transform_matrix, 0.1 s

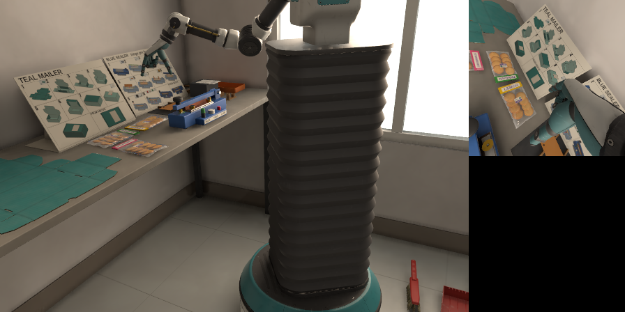R 547 -439 992, 0 0 -100, 100 -1 0, 72, tips 15 -12 123, 15 105 124, 6 43 74, -10 40 66, -21 39 60. Base. Camera 397 1229 1277, -9 -92 -38, -99 12 -5
matrix: 0.009 1.000 -0.004 0.547 1.000 -0.009 0.003 -0.439 0.003 -0.004 -1.000 0.992; gripper: 0.072; thumb: 0.015 -0.012 0.123; index: 0.015 0.105 0.124; middle: 0.006 0.043 0.074; ring: -0.010 0.040 0.066; little: -0.021 0.039 0.060
base: 0.000 0.000 0.000

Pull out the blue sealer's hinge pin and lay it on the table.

matrix: 0.076 0.996 -0.035 0.538 0.997 -0.076 0.017 -0.439 0.014 -0.036 -0.999 0.989; index: 0.015 0.106 0.124; little: -0.021 0.039 0.059
